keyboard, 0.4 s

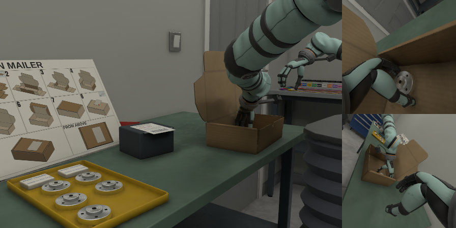R 443 109 1205, -20 98 -6, -93 -21 -29, 44, tips 13 11 105, 18 68 105, 4 67 105. L 256 260 1096, 0 100 0, 18 0 -98, 67, tips 13 1 104, 18 -79 106, 3 -77 105. Base. Camera 276, 0 18 98, 100 0 0

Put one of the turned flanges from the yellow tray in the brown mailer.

R> x1 L> r7 z5 thumb 0 -1 0 index 0 5 1 middle 0 -3 0
